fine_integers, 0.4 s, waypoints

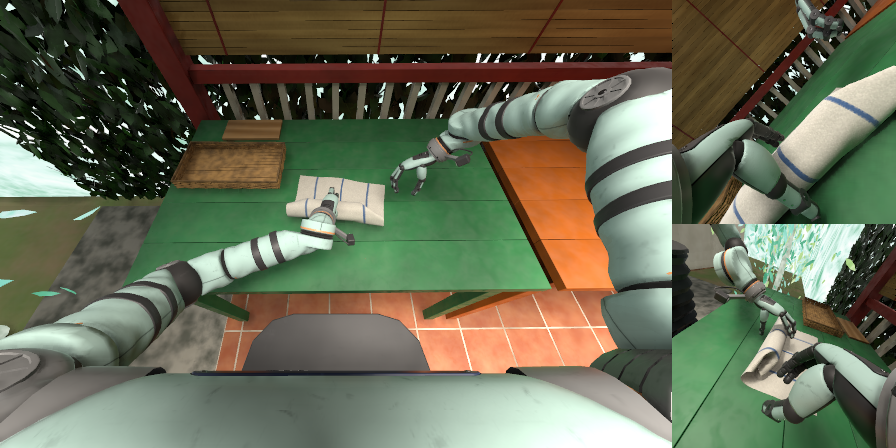R 510 -197 109, -40 8 -91, 27 96 -4, 34, tips 13 16 104, 17 62 105, 4 63 105. L 491 8 40, 37 -5 -93, -92 13 -38, 81, tips 13 10 104, 18 -88 105, 4 -88 105. Base. Head 0 55. Camera 104 -1 607, 51 0 -86, 0 -100 0
50968,-19743,10929,-3869,-26901,-273,3378,1271,1600,10430,1743,6223,10543,368,6252,10493,49086,757,4011,-18794,21562,-4238,8060,1280,973,10351,1769,-8794,10465,354,-8843,10550,0,0,0,-1,9585

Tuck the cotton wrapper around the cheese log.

50946,-19754,10946,-3869,-26904,-268,3410,1268,1536,10432,1744,6249,10544,390,6321,10478,49274,692,3600,-18020,20313,-5856,7456,1282,444,10461,1762,-8203,10556,355,-8259,10546,2,-16,0,-12,9585
